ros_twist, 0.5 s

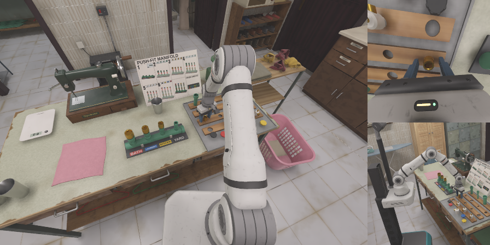R 638 27 43, 0 0 -100, -55 83 0, 52. Camera -1 151 805, 62 1 -78, 1 -100 0

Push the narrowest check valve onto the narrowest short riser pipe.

twist: {linear: {x: 0.000, y: 0.000, z: -0.003}, angular: {x: 0.00, y: 0.00, z: 0.00}}
gripper: {position: 0.017}
